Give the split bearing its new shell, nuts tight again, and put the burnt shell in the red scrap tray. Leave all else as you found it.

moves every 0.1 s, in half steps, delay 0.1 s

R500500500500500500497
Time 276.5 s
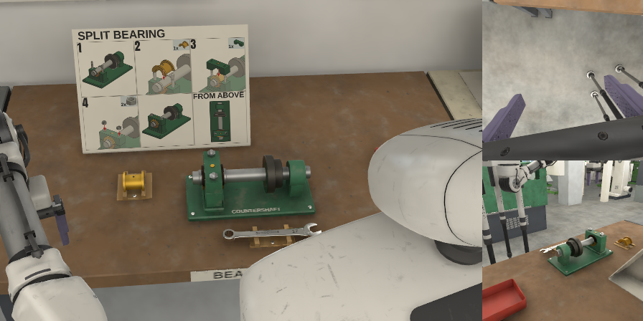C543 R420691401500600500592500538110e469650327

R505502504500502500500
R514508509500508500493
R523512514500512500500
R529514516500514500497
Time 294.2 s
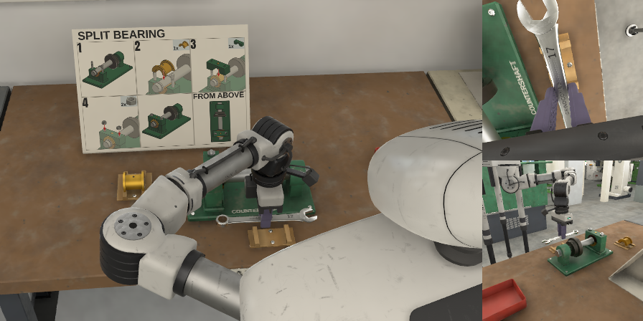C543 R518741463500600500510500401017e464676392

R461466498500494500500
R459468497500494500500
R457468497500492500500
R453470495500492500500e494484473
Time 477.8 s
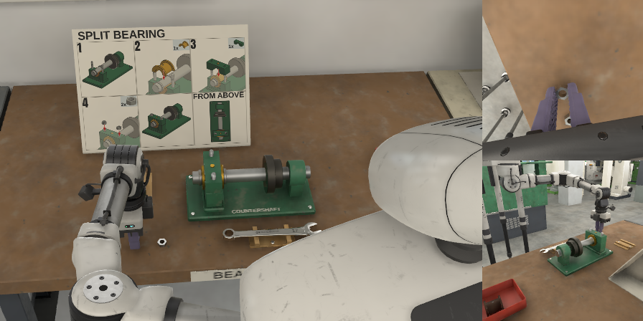C543 R450753457500600500487500599016e457681368

R519446521500490500500e505468516
R520444521500488500500
R523442526500488500500
R524444529500486500500
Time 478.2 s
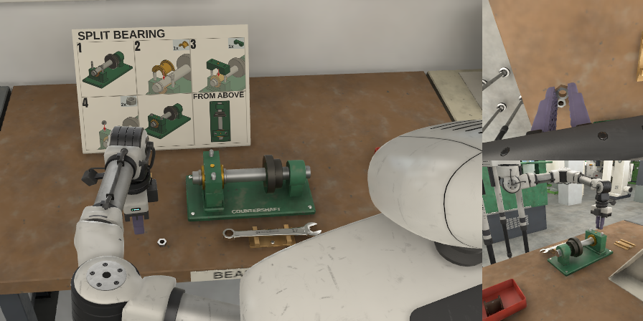C543 R453744460500600500481500598016e458676370

R527452534500486500500
R528458536500484500500
R533464542500482500500e512478540
R537468548500480500500
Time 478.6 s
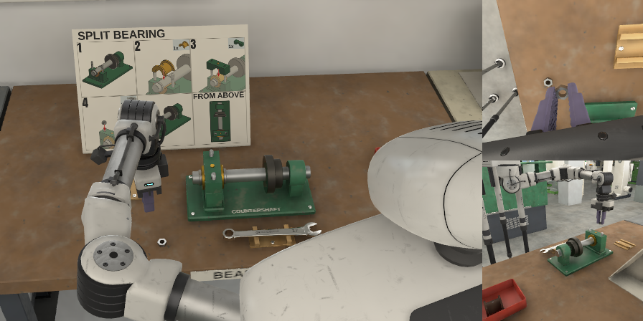C543 R459733468500600500469500595016e460671378

R545472555500480500500
R551474558500480500500
R553474563500478500500e526484563
R555476564502476501500
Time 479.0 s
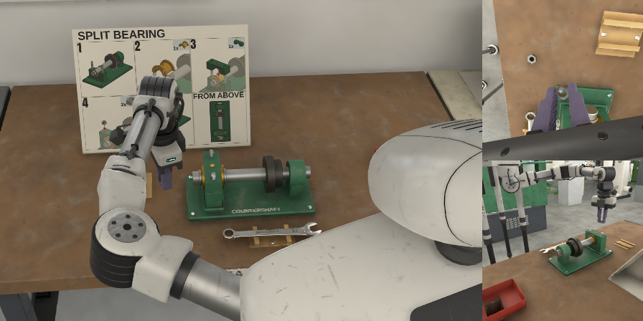C543 R469727479500600500456500590016e465668390

R555480564502476501500
R553486563500478500500
R549488558500480500500e535492560
R545492550500482500500
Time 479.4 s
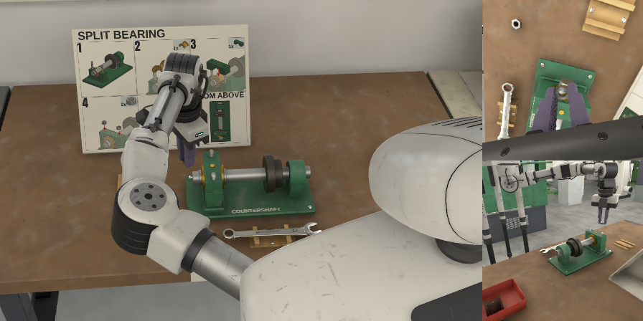C543 R478723490500600500444500583016e470667400

R539496542502482501500
R535502536502484501500
R527508528502486501500
R523512520500490500500
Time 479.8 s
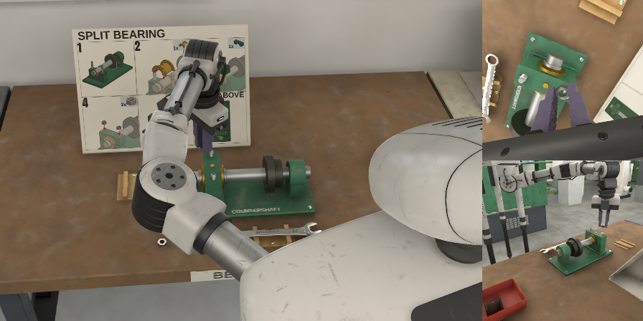C543 R487723500500600500433500574016e476667411

R513512511
R507512504500498500500
R502512501
R502512501
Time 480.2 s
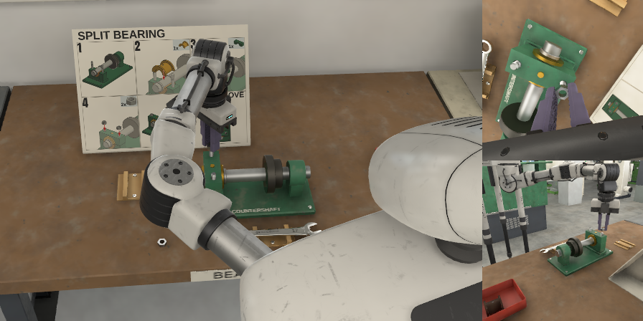C543 R489725502500600500430500572016e477668412

R499508502
hold
hold
hold
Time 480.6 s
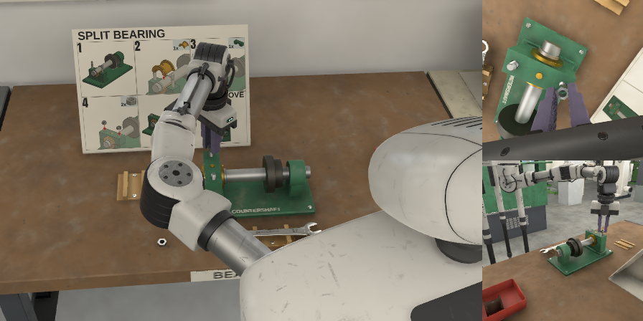C543 R490726502500600500430500572016e477669412

R501502498e503494499
R500504500
R500504500
R499502502
R500506500
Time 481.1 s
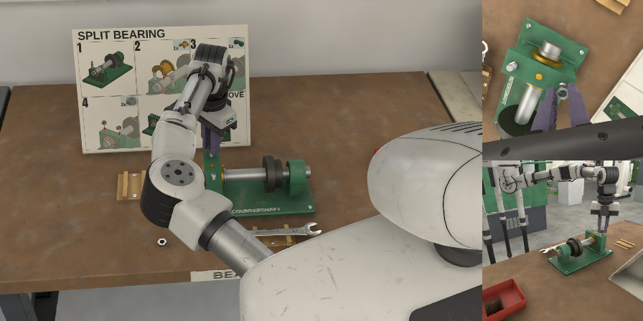C543 R490727502500600500430500572016e478668412

hold
hold
hold
R500502500
R500504500
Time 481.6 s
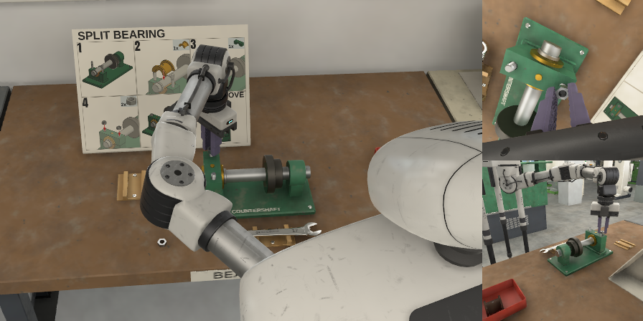C543 R490728502500600500430500572016e478669412

R500506500
R498506499
R498506499
R500504500
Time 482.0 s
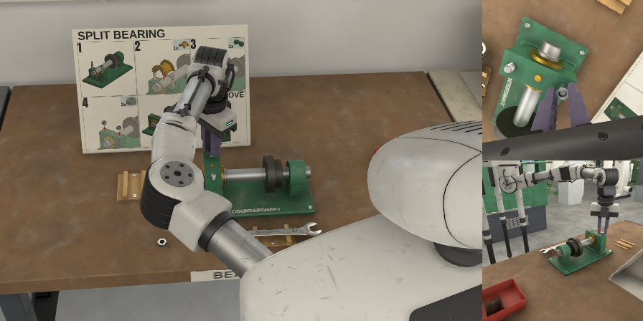C543 R489729502500600500430500572016e478669412

hold
hold
R500500500500544500500
R500500500500590500500e497506501
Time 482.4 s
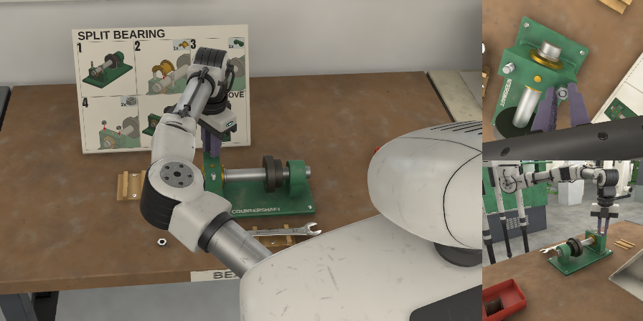C543 R490729502500600500431500573016e477669412

R500500500500614500500
R500500500500614500500e499506502
R500500500500616500500
R500500500500616500500e499506502
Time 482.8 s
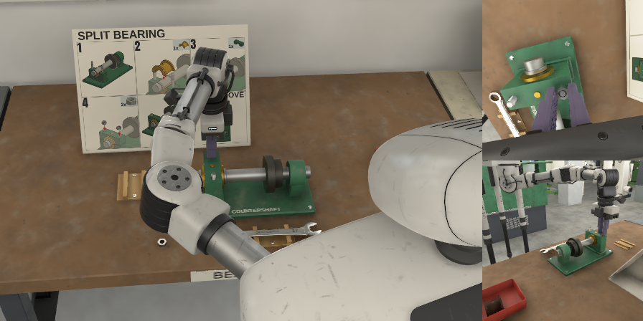C543 R490729502500600500501500600016e477671412

R500500500500616500500
R500500500500616500500e499506502
R500500500500616500500
R500500500500616500500e500504500
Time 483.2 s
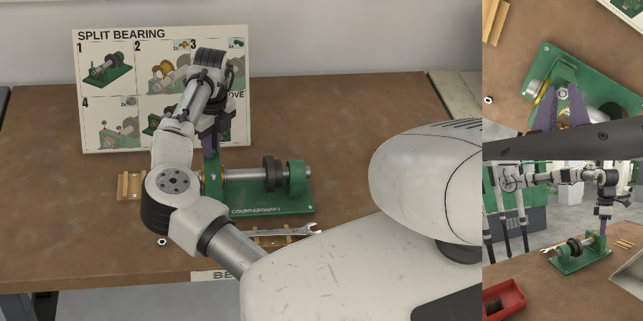C543 R490729502500600500579500561016e477673413

R500500500500616500500
R500500500500616500500e501504503
R499500502500616500500
R499500502500616500500e500504500
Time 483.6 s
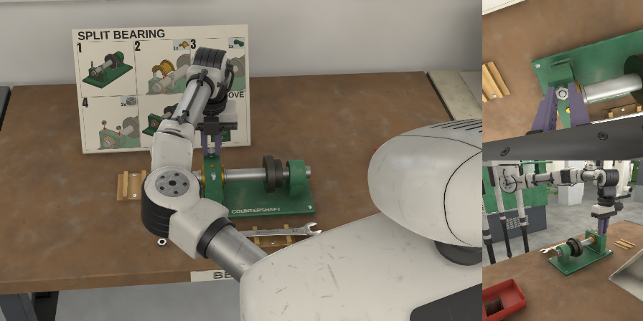C543 R490729502500600500599500485016e477675413

R499500502500616500500
R499500502500616500500e500502500
R499500502500616500500
R499500502500616500500e500502500
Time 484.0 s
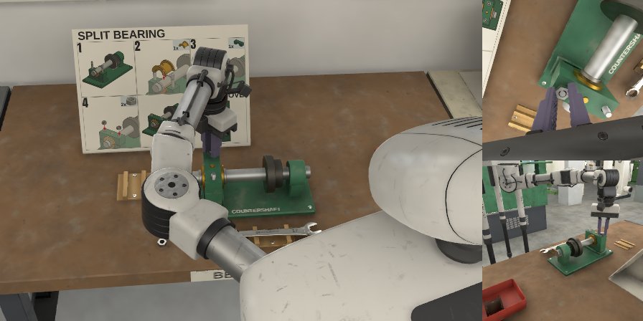C543 R490729502500600499558500418016e477676413

R499500502500616500500
R497500501500618500500e499502497
R499500502500618500500
R499500502501616498500e499502497
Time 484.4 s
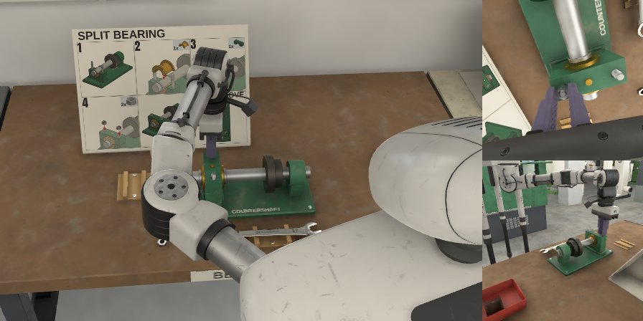C543 R490729502500600499490499400016e477676413

R499500502501616498500
R499500502500616500500
R499500502502616501500e498502499
R499500502502608501500
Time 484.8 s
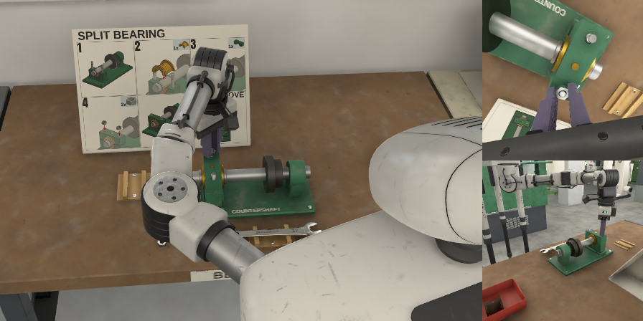C543 R490729502500600500416500446016e476678413

R497500501500572500500
hold
hold
R499500502
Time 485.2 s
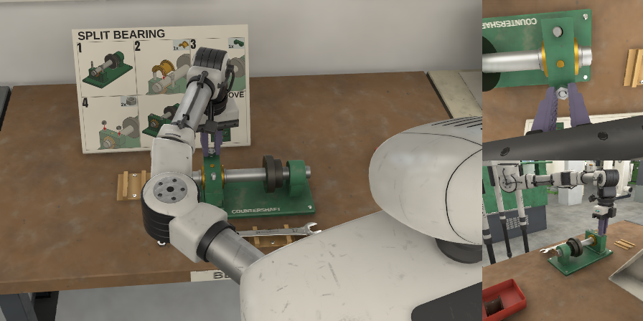C543 R490729502500600500403500475016e477678413

hold
R499500502502500501514
R499500502502500501510
hold
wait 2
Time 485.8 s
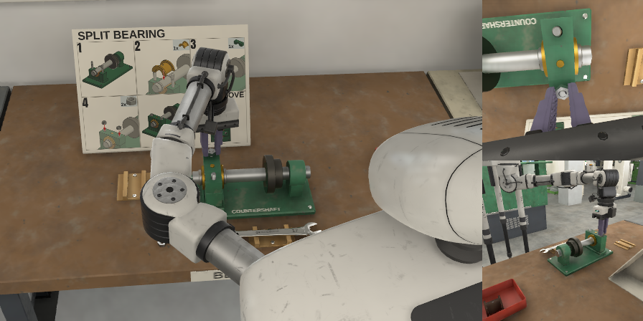C543 R490729502500600500403500476025e476678413

hold
R500500500500476500500
R498500499500432500500e500494500
R498500499500398500500
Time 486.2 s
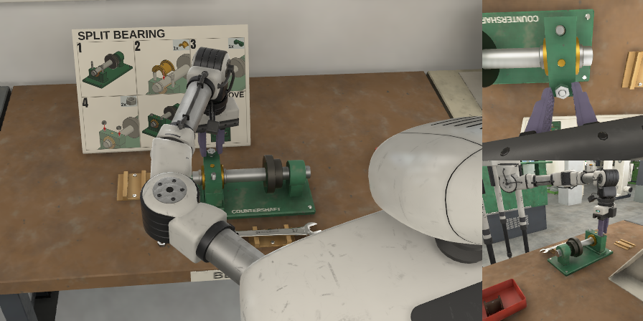C543 R489730502500600500410500457026e476678413

R500498500500386500500e501492498
R502500501501384498500
R500500500500384500500e500494500
R500500500500384500500
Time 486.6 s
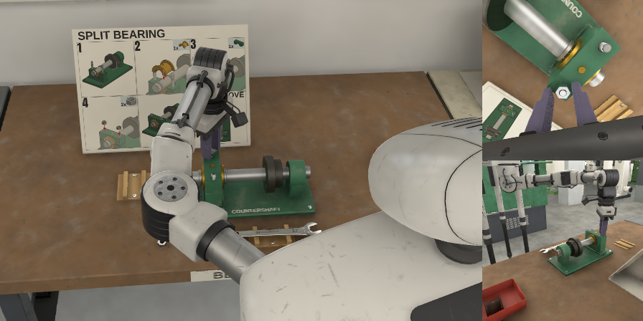C543 R489730502500600500468500405026e476677413

R500498500500384500500e501492498
R503500499500384500500
R501500498500384500500e500492500
R500502500500384500500
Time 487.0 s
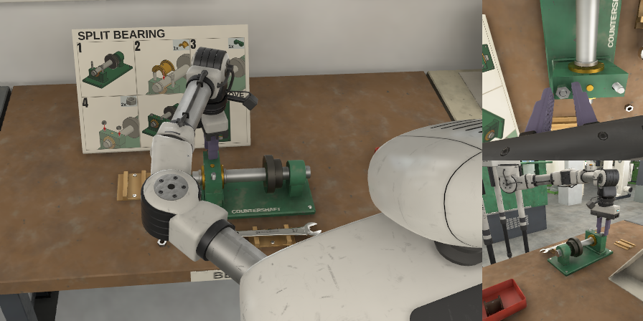C543 R489729502500600500536500407026e477676413

R498502499500384500500e500492500
R500500500500384500500
R500500500500384500500e502492501
R500500500500384500500
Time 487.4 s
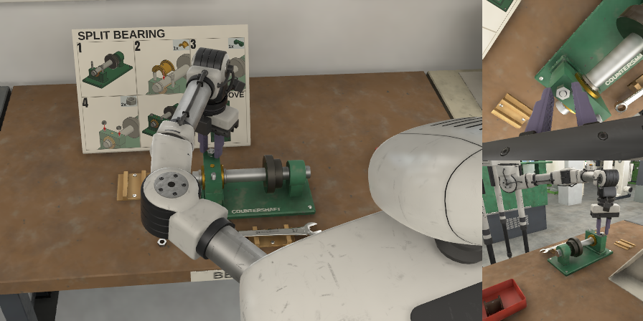C543 R489730502500600500596500471026e477675413

R500500500500384500500e502492501
R500498500500384500500
R500500500500384500500e500492500
R500500500500384500500
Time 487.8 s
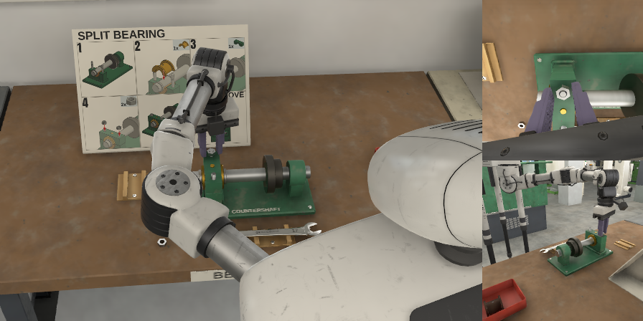C543 R489729502500600500592500540026e477674413

R500500500500384500500e501490498
R500502500501384498500
R500500500500384500500e501490498
R500500500500382500500
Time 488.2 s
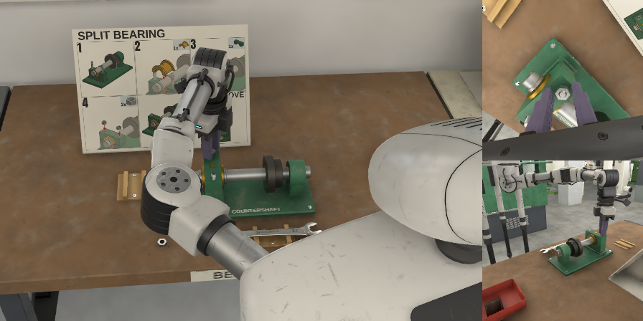C543 R489730502500600500525500597026e477672413

R500500500500384500500e503488499
R500500500500384500500
R498500499500384500500e503488499
R500498500500408500500
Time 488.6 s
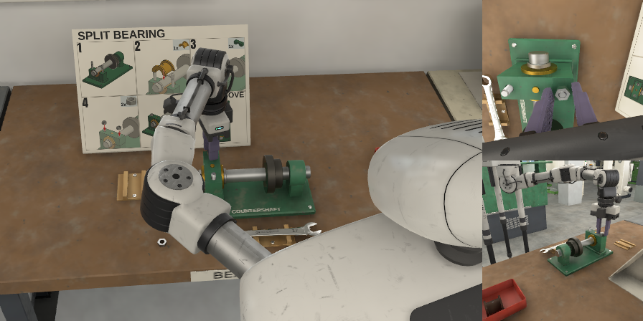C543 R489730502500600500447500585026e477670413

R500500500500450500500
hold
hold
R501500498
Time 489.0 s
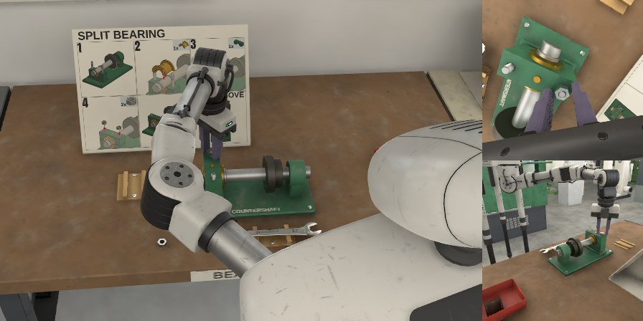C543 R489730502500600500430500571026e478670413

R501500498502500501474
hold
R500500500500500500500
hold
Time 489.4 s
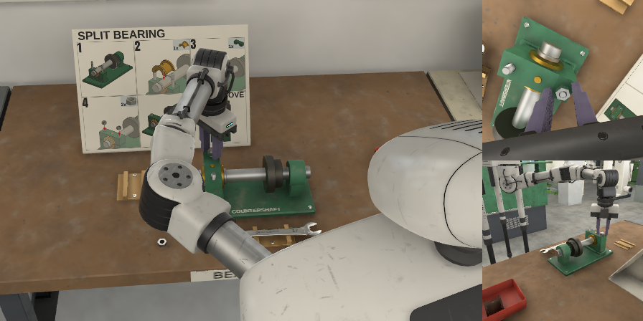C543 R489730502500600501430500571026e477670412

hold
hold
hold
hold
R500500500500524500500
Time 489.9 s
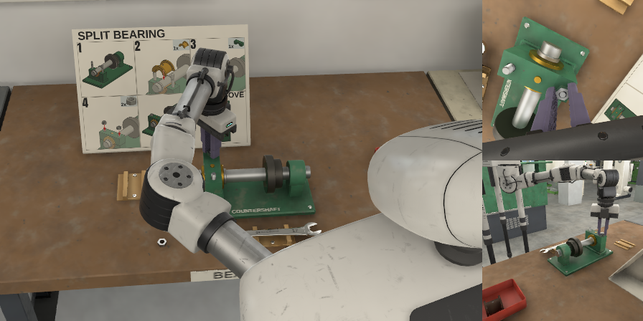C543 R489730502500600500430500571016e477670412

R499500502500568500500
R499500502500602500500e499506502
R499500502500614500500
R500500500500616500500e500504500
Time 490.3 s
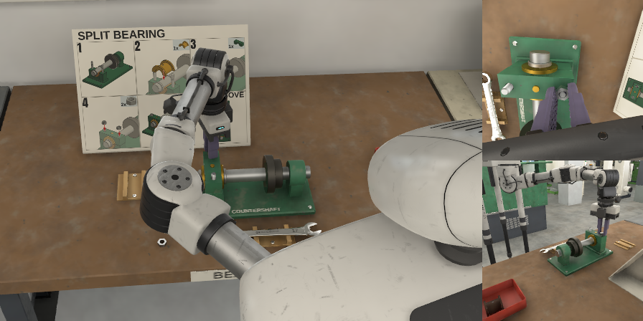C543 R489730502500600500481500598016e477671413

R500500500500616500500
R500500500500616500500e499506502
R500500500500616500500
R500500500500616500500e498506499
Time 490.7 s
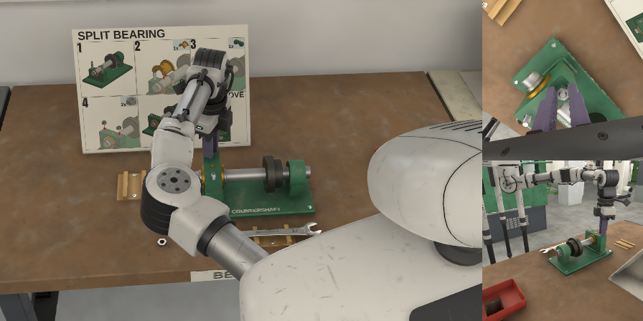C543 R489730502500600500549500587016e477673413

R500500500500616500500
R501500498500616500500e499504502
R501500498500616500500
R501500498500616500500e500504500
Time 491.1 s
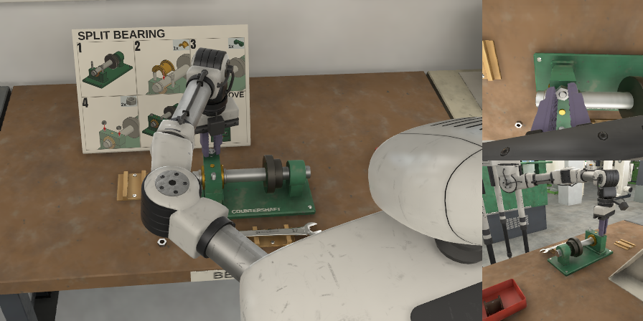C543 R489730502500600500599500515016e477674413

R501500498500616500500
R501500498500616500500e499504502
R499500497500616500500
R499500497500616500500e499502502
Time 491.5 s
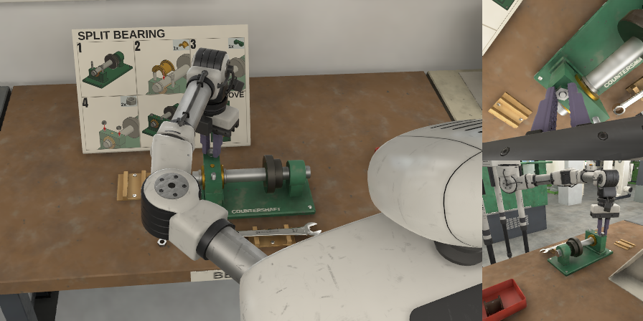C543 R490730502500600500579500439016e476676413

R498500499500616500500
R498500499500616500500e500500500
R498500499500616500500
R498498499499616502500
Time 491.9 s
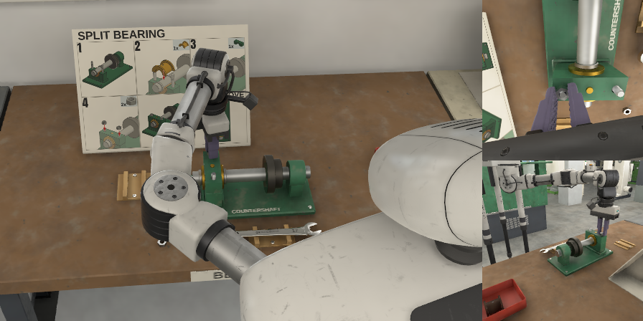C543 R490730502500600500521500402016e476677413

R498498499500616500500e500502500
R498498499500616500500
R498498499502616501500e499500502
R497498501502616501500
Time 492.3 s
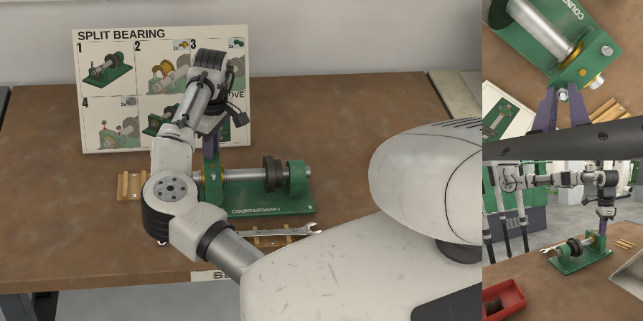C543 R490730502500600500436500423016e476678413

R497498501500616500500e500500500
R497498501500592500500
R497498501502550501500
hold
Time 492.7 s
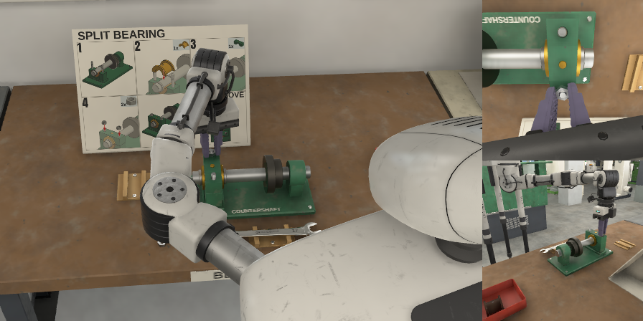C543 R490730502500600500403500475016e476678413

hold
hold
R499498502500500500515
R499498502500500500510
hold
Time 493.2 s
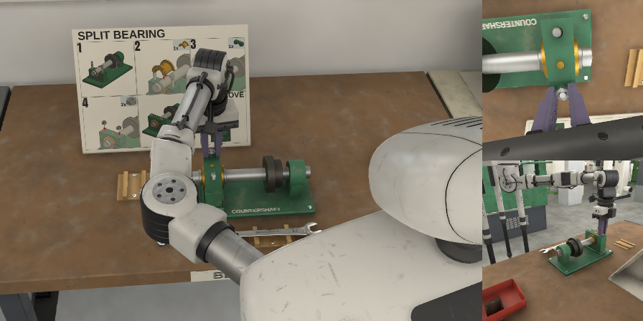C543 R490730502500600500403500476017e476678413

hold
R500502500500474500500
R500502500500432500500e501494498
R500502500500398500500
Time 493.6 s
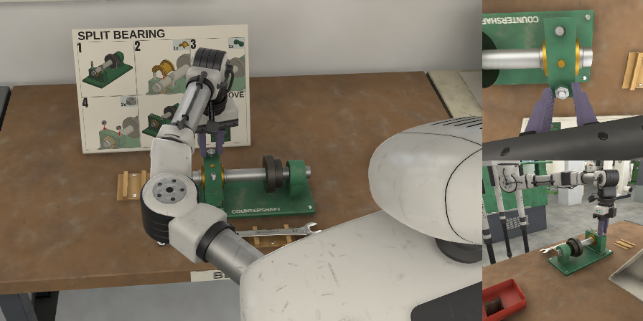C543 R489730502500600500406500465026e476678413

R500498500500386500500
R500498500500384500500e500496500
R500500500500384500500
R500500500500384500500e500492500
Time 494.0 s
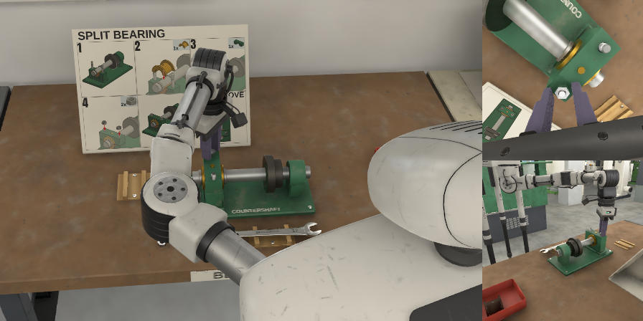C543 R489730502500600500458500409026e476677413

R502500501500384500500
R502500501500384500500e500492500
R503502499500384500500
R500500500500384500500e500494500
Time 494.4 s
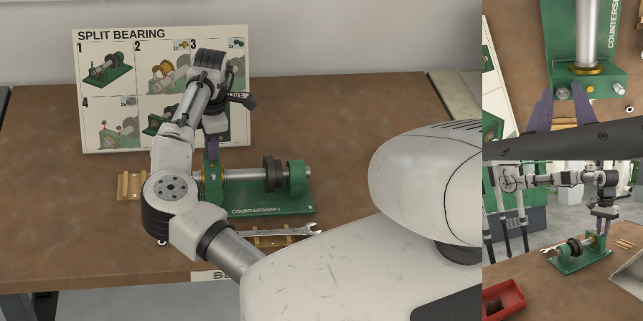C543 R490730502500600500546500411026e476676413

R498502499500384500500
R498500499500384500500e501492503
R500500500500384500500
R500498500500384500500e502490501
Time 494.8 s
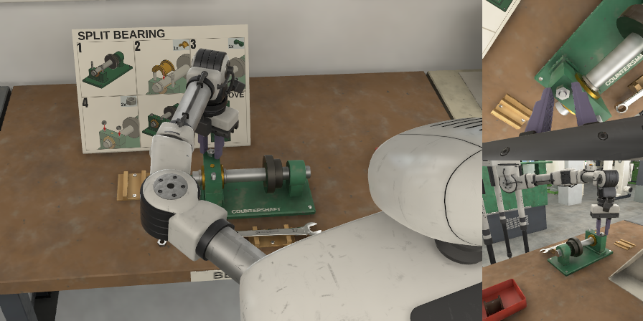C543 R489730502500600500596500471026e476675412

R502498501500384500500
R500500500500384500500e502492501
R500502500501384498500
R498500499500382500500e502492501
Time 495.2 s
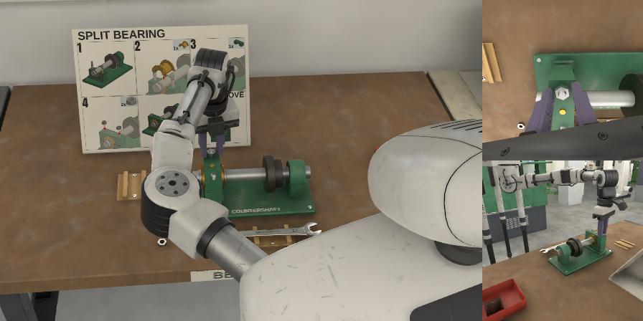C543 R490730502500600500587500549026e477674412

R500500500500384500500
R500500500500384500500e502490501
R500500500501384498500
R500500500500384500500e500488500
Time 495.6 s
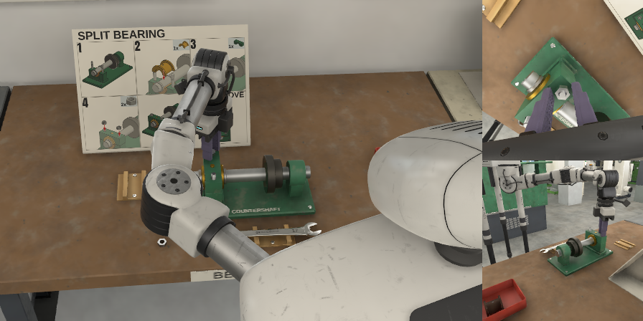C543 R489730502500600500534500594026e477673413

R500500500500384500500
R502500501500384500500e502488501
R500502500500384500500
R500500500500408500500
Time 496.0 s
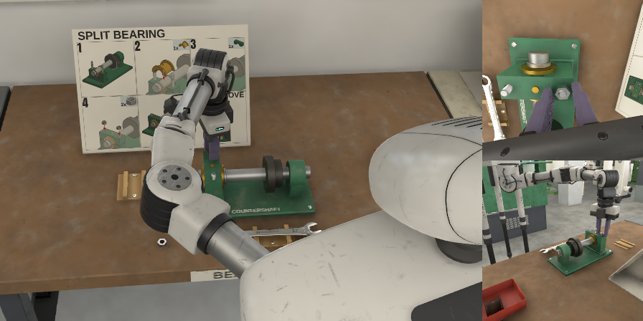C543 R490730502500600500456500590026e477671413

R500500500500450500500
hold
hold
R500500500500500500474
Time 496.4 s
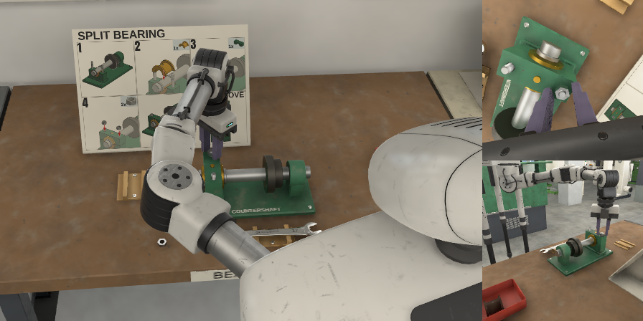C543 R490730502500600500430500571026e477671413

hold
hold
hold
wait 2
R500500500500524500500e501496498
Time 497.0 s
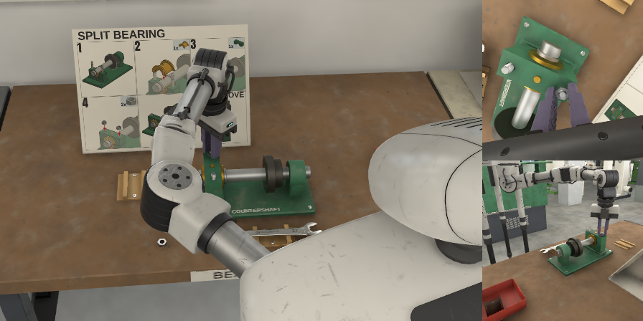C543 R490730502500600500430500571016e477671413

R500500500500568500500
R500500500500602500500e498504499
R500500500500614500500
R500500500500616500500e498506499
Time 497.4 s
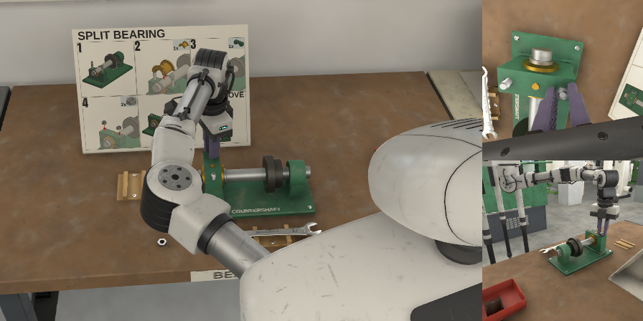C543 R490730502500600500472500596016e477672413

R500500500500616500500
R500500500500616500500e500506500
R500500500500616500500
R500500500500616500500e500506500
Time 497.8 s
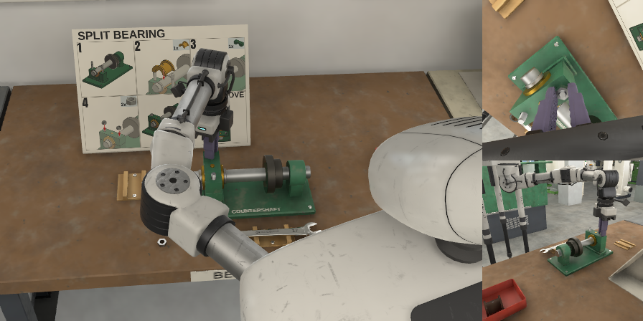C543 R490730502500600500549500587016e477673413

R500500500500616500500
R500500500500616500500e499504502
R500500500500616500500
R500500500500616500500e499502502
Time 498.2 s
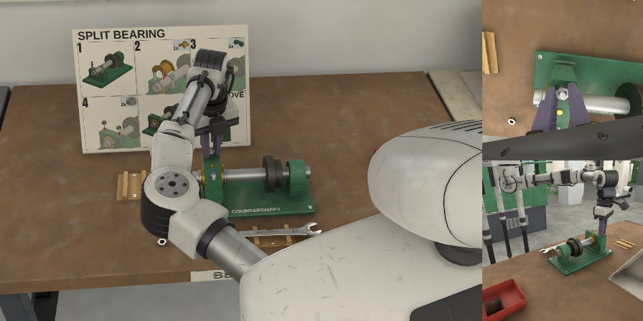C543 R490730502500600500594500534016e477675413

R500500500500616500500
R500500500500616500500
R500500500500618500500e501504503
R500500500500618500500
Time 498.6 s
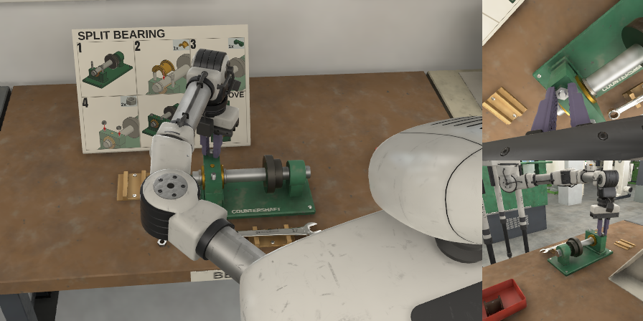C543 R490730502500600500585500447016e476676413

R500500500500616500500e501500503
R500500500500616500500
R500500500500616500500
R500498500500616500500e500502500
